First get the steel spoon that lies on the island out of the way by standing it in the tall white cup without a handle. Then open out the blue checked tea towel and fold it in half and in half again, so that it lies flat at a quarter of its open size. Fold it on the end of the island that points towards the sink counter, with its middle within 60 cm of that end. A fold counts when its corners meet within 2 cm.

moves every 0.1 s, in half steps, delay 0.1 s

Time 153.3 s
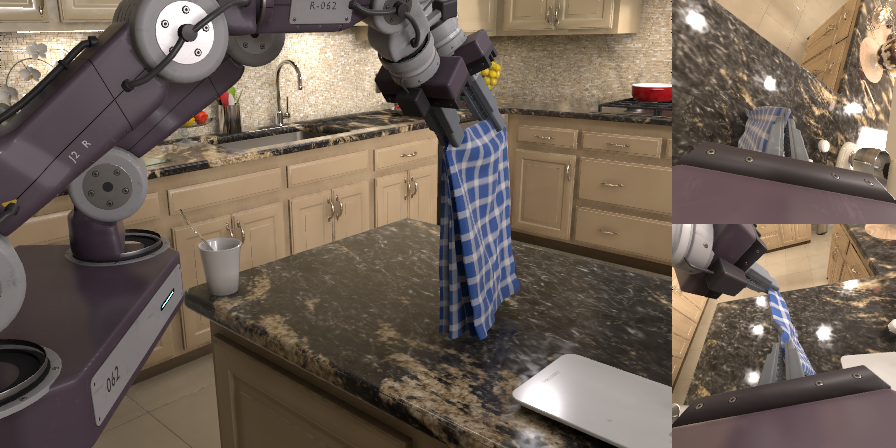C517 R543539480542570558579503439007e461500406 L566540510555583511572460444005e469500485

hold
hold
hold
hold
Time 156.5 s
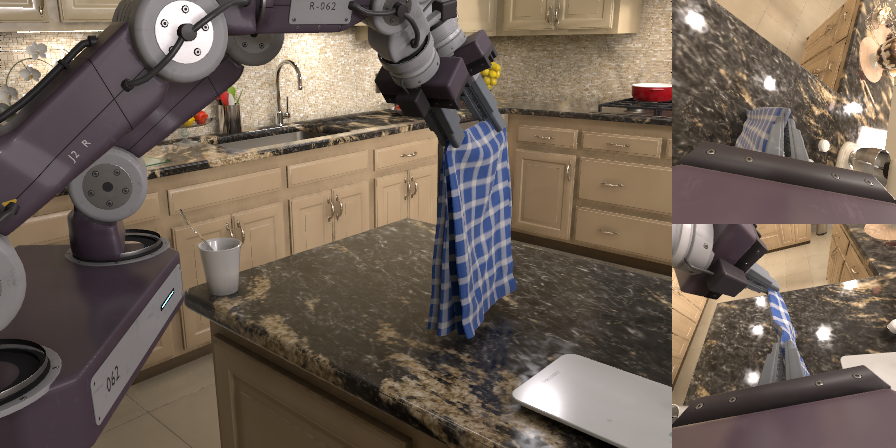C517 R543539480542570558579503438007e461499406 L566540510555583511572460443005e469499485

hold
hold
hold
hold
R485510506501500503500 L487510507499500502500
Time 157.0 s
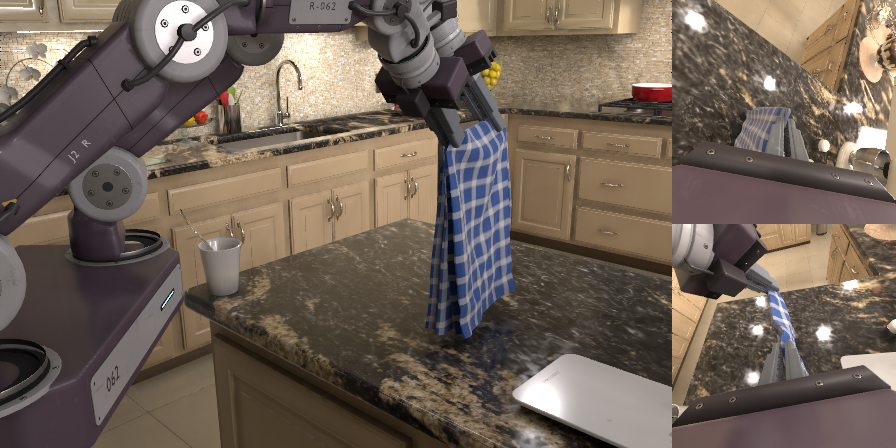C517 R543539480542570558579503438007e461499406 L566540510555583511572460443005e469499485

R473522515500500504500 L473524515498500503500
R457530529498500508500 L457528529499502506500
R444530540499500511500 L443528541500502509500
R434532548498500512500 L432530549499502511500
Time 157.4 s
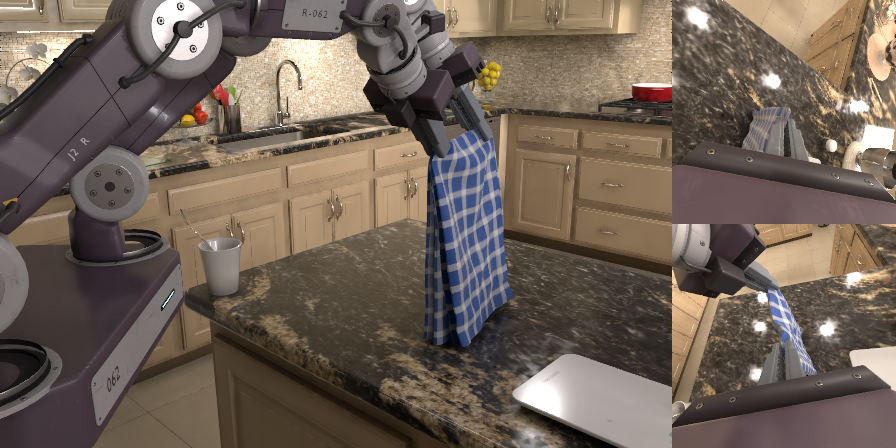C517 R535545486538572557578508438007e458498408 L558546516551585509573462443005e463495487

R427536553498498512500 L427534553499502513500
R422546557498498512500 L423544556499502513500
R420556558499498513500 L420556558499502513500
R420566558498498512500 L419566560501502514500
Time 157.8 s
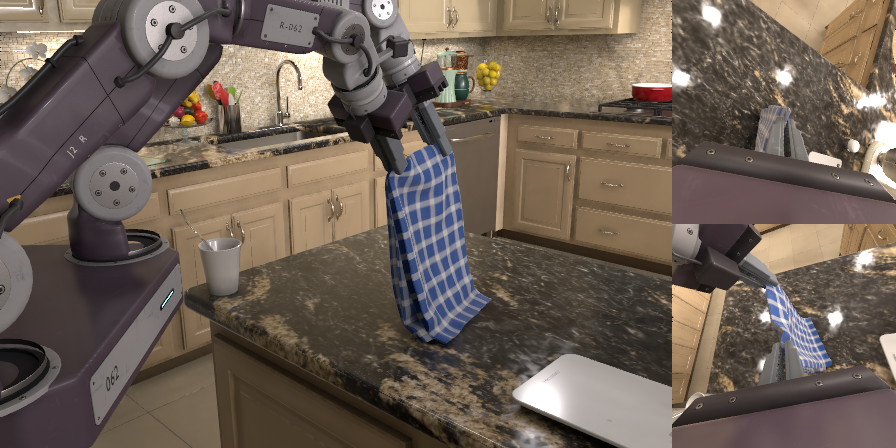C517 R519555499531577556578514439007e453499415 L542556529544589507575468442005e457491492

R420574558499498511500 L420574558501502514500
R422582557500498509500 L422582557502502513500
R424590554501498507500 L423590556503500511500
R426596555499498506500 L424596554503500511500
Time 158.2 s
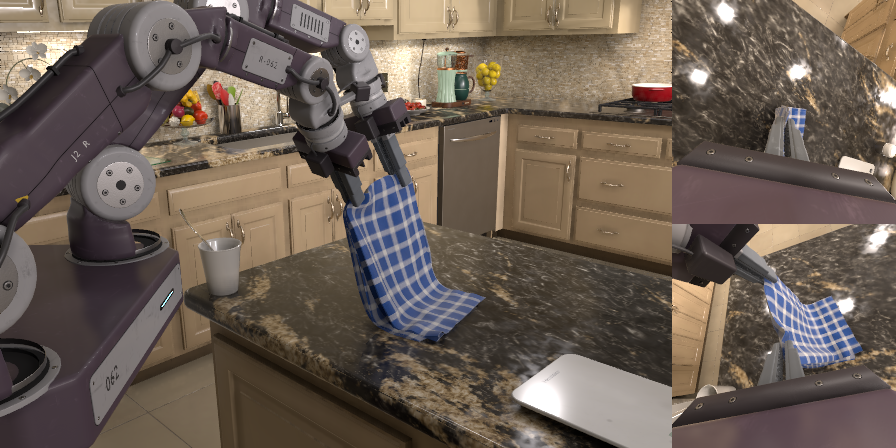C517 R503573512525579556577518439007e449504423 L526574541537593507576475440005e453492498

R427600553500498504500 L427600553506500510500
R430602552501500503500 L430602552506500510500
R432602549501500503500 L432600549504498509500
R436598545 L438596546505498507500
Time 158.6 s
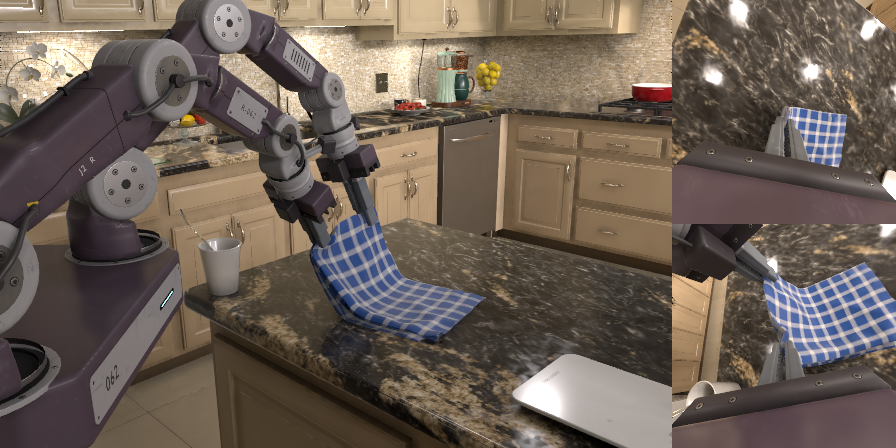C517 R488595523523580555577520439007e446515433 L511596553530595509577481439005e453497507

R445592538501498503500 L444590540506500506500
R458578530 L456578530506500506500
R469562522 L470562520
R482544513503500499500 L483544511
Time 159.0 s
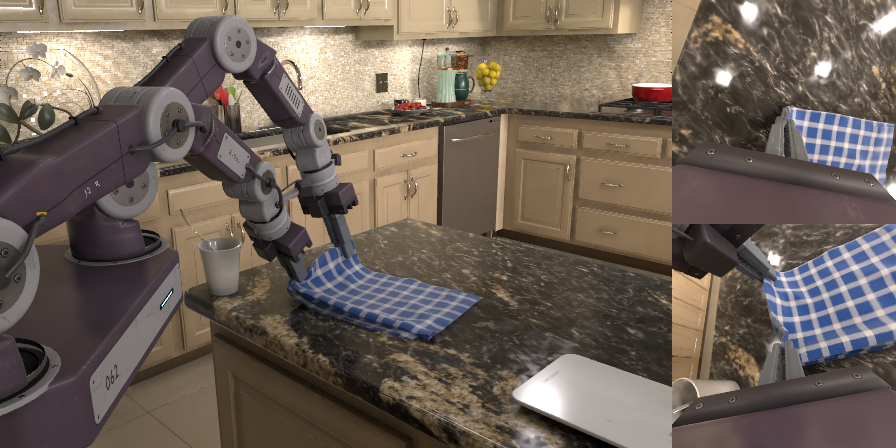C517 R479613531522581555577520440007e443528440 L502613560527596511578485439005e454505515

R489528503 L488528505
R495514497 L494512499
hold
hold
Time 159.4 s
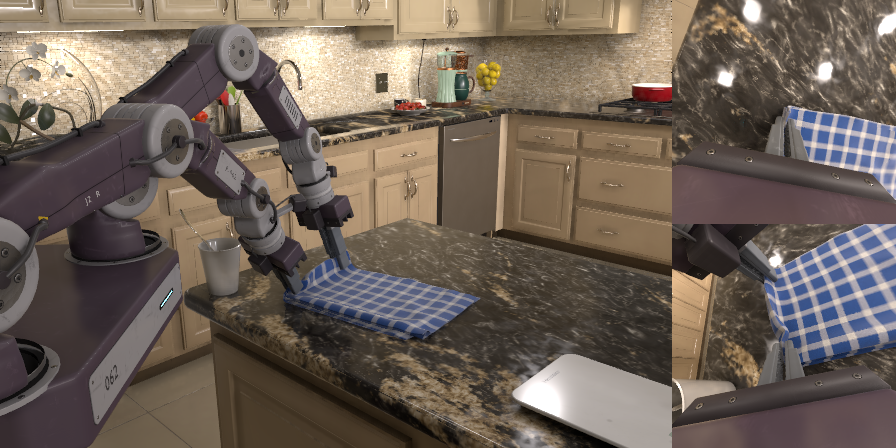C517 R477616531522580556577521440007e442530441 L500617561527596512578486439005e454507517

hold
R497504501499500502515 L498502503499500502517
R492502502499500502526 L492502507500500500530
R486492497 L484502512
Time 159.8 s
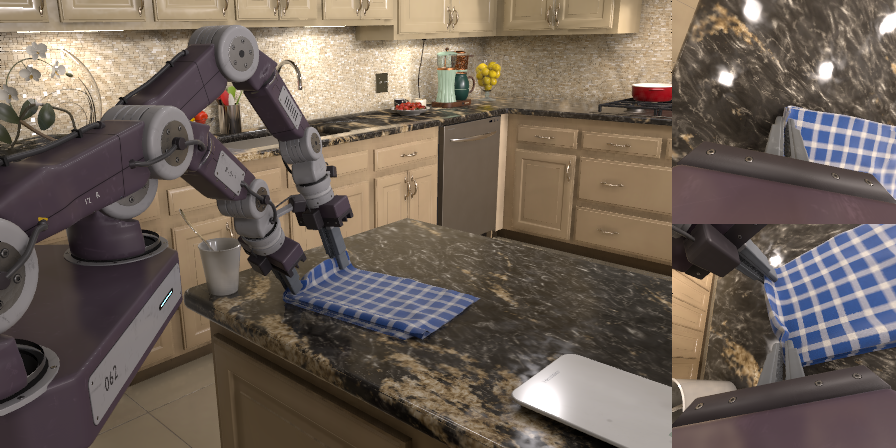C517 R477617532522580556577521440030e442531442 L500617562527596512578486439031e454507517

R485472490 L481498514502500501506
R486450476 L479494513
R493434464498500499500 L476494514
R526448446494500499500 L472492517
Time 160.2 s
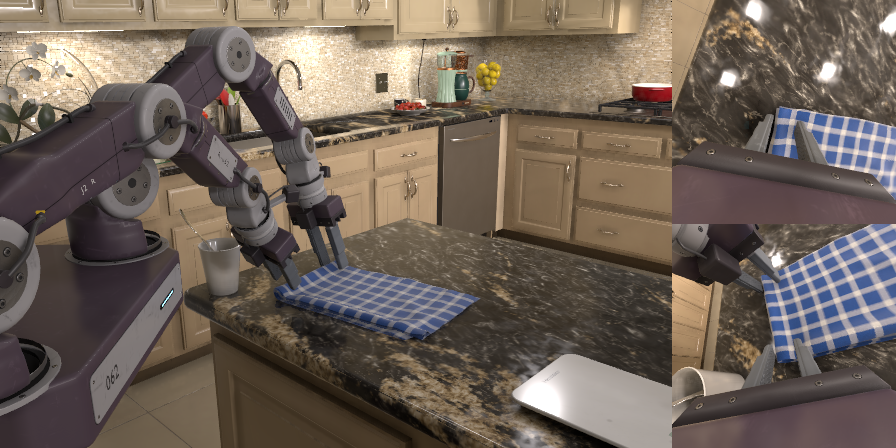C517 R474608528522580556577521440033e440520438 L495617565526596512578486439037e452507519

R560474428490500497500 L474490518
R579488420488500498500 L480478516
R582490418488500498500 L485460510
R581490417488500498500 L488434505
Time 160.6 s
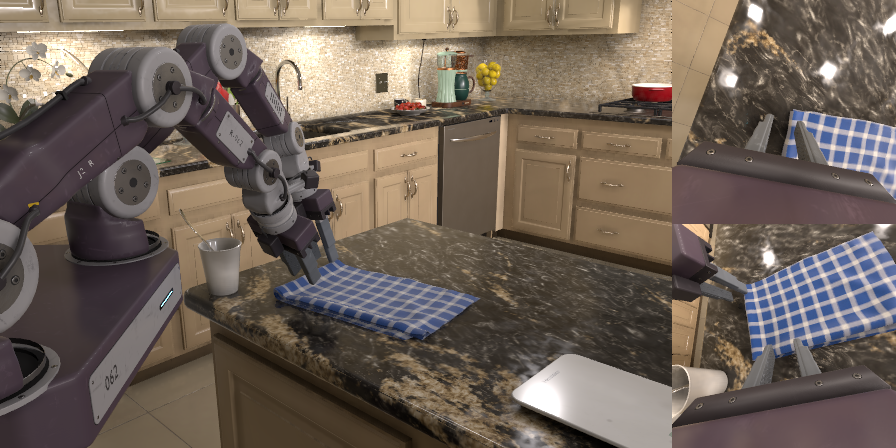C517 R489604513523583550578515439033e447512431 L491613569526596512578486439037e448505519

R578490417488500498500 L492416502
R578488417488502498500 L496412500
R580488418489502496500 L498422499
R580490418487500495500 L499454497
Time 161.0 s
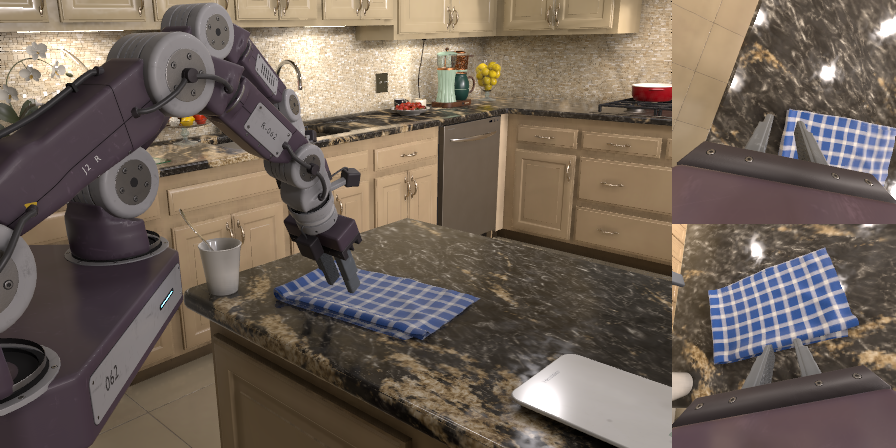C517 R506602496525587543578509437033e454509424 L490595569526596513578487439037e444497514

R580490418487500495500 L499484497
R579490420488500498500
R573490426488502498500
R546492450 L498498499
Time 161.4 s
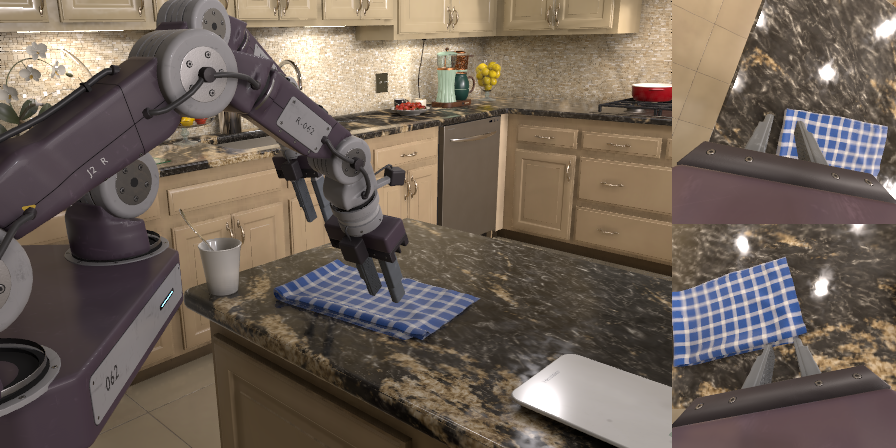C517 R522600480527590535578502437033e462510417 L490594569526596512578487439037e444496513

hold
hold
hold
hold
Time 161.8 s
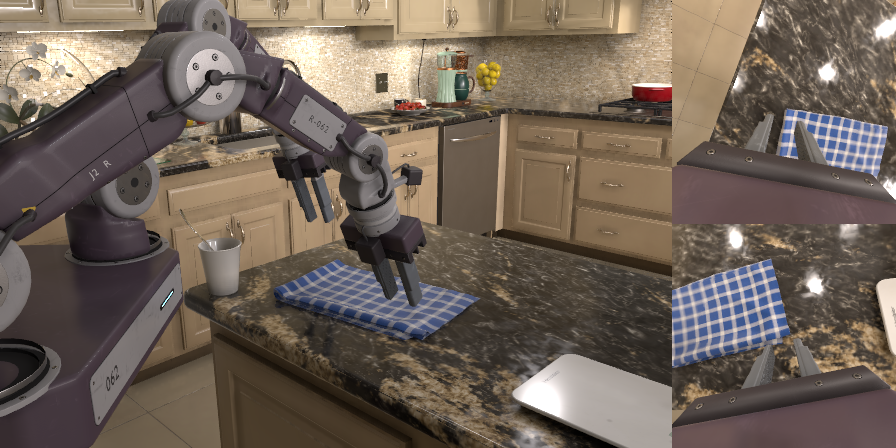C517 R524599478527590534577500437033e463510417 L490594569526596512578487439037e444496513

hold
hold
R500498500 L501498498
hold
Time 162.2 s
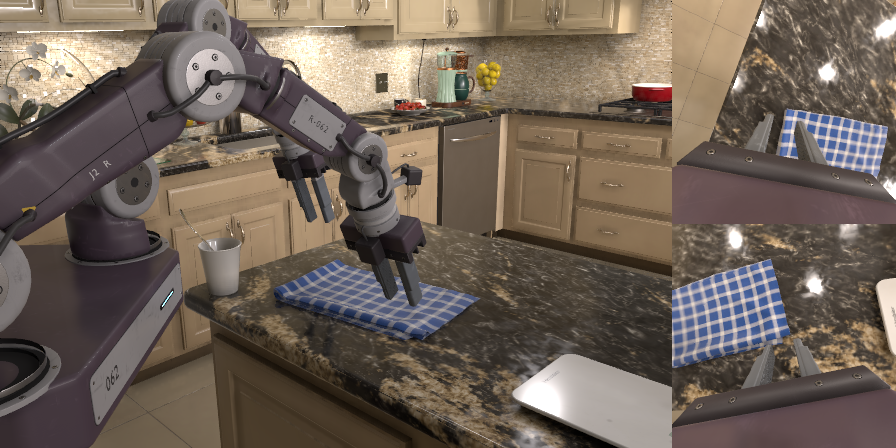C517 R525599478527590534577500437033e463510417 L490594569526596512578487439037e444496513

R498498499
hold
hold
R498506503491472491505 L499508477495470502540
R499514513484446484500 L498522458489442503540
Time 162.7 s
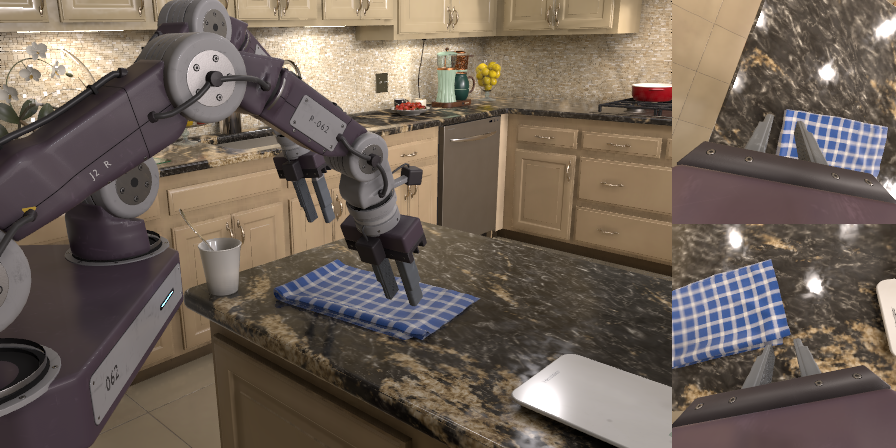C517 R525600478527590534579499438033e463511417 L490594569526596513580486441037e445496512

R500518516481436480500 L500528450486432504538
R500518516481436480500 L501528448485430506500
R498518515479438479500 L501526448485430506500
R497518517479438479500 L500526447485430506500
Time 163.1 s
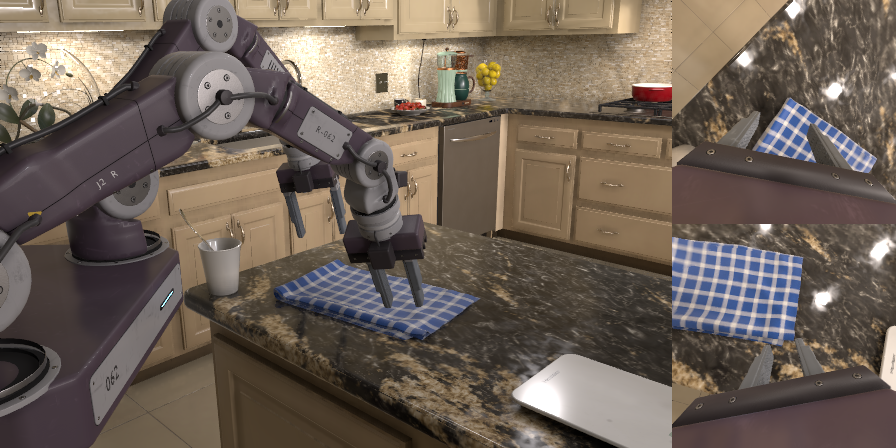C517 R525604482524591533596481482038e465518420 L491600559516598513598486488079e449496509

R499516518481436480500 L500526447485430506500
R500516516481436480500 L501528445485430506500
R501518514479436479500 L502528446485430506500
R501518514479436479500 L501526445485430506500
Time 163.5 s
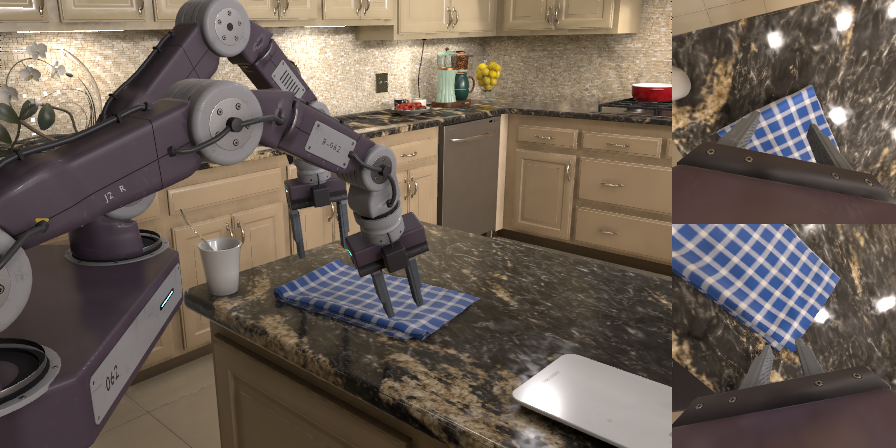C517 R525608486523593530590468531038e466526424 L492606548506599508592491539079e454498507

R500518516481438480500 L501526445486430504500
R498516515483442481500 L501524448488436505500
R498508508489462487500 L501514466492460502500
L501504487497484501500
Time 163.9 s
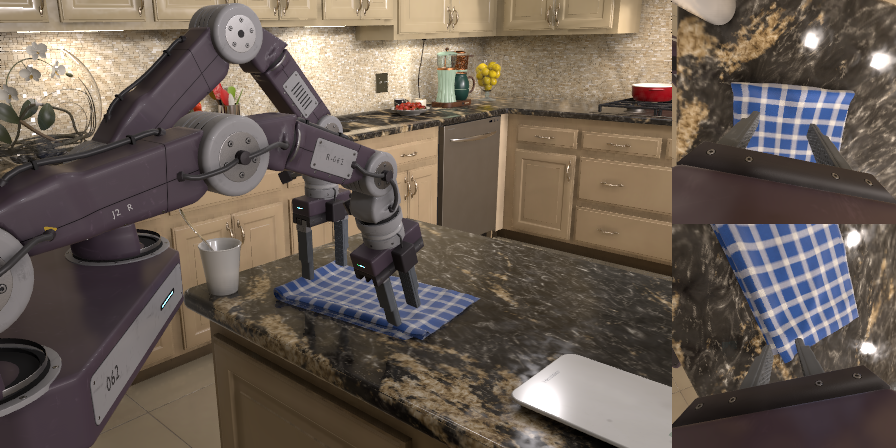C517 R526612489523594527563465569038e466534426 L493612537500600501563500577079e458500506

hold
hold
hold
hold
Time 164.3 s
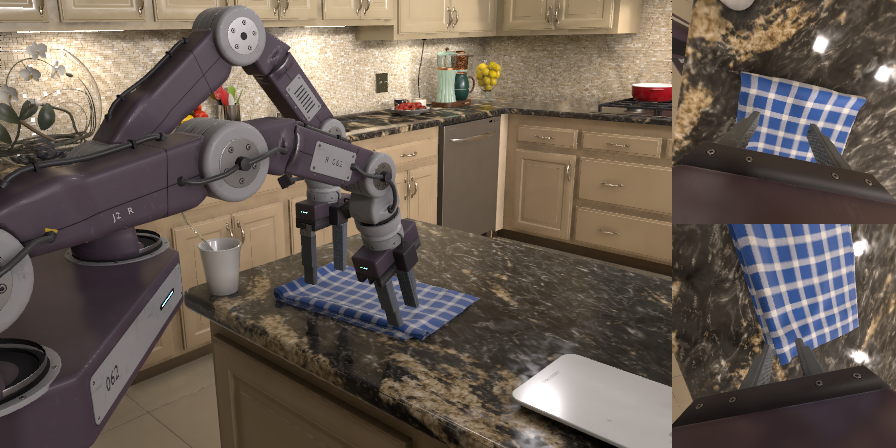C517 R526612489523593527561464571038e466534426 L493612537500600500561500579079e458500506

L497496501
hold
L497498498
hold
hold
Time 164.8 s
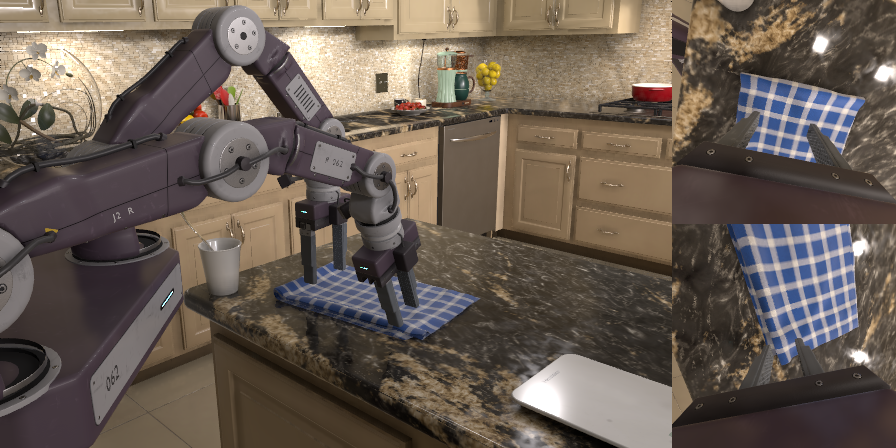C517 R526612489523593527561464571038e466533426 L492612537500600500561500579079e458500506

hold
R501516498 L498516499
R504530497 L498534499
R502530497 L498534499
R501520498 L498522499
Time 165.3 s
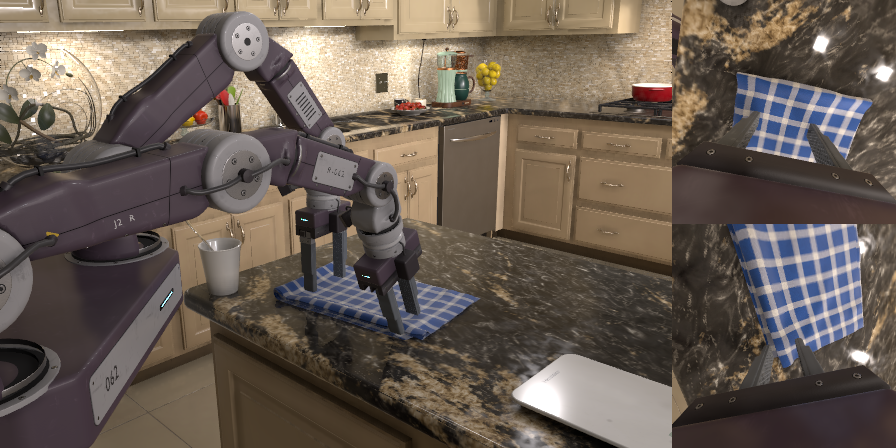C517 R527617489523593527561464571038e467538427 L493618537500600500561500579079e460503508

R497512498 L497510496
R497506498 L497504496
hold
L498500499
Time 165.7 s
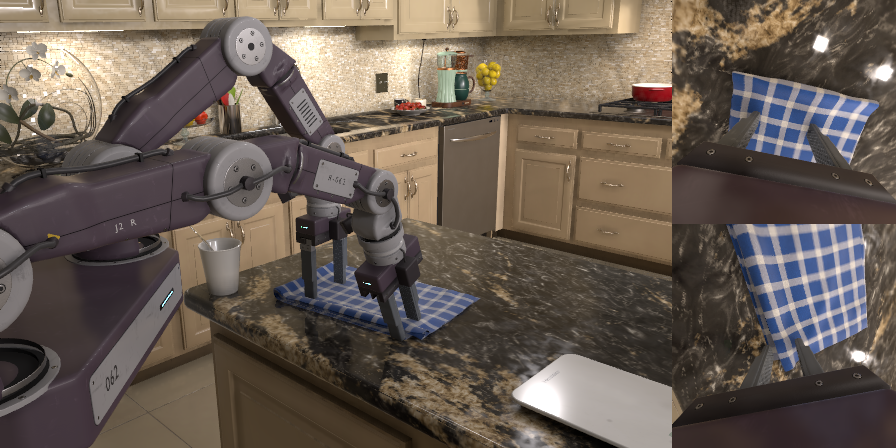C517 R527618490524593527560464571038e467539427 L493620537500600500561500579079e461504508

hold
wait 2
L496500500500502500500
L493500501
L489498503500502500500
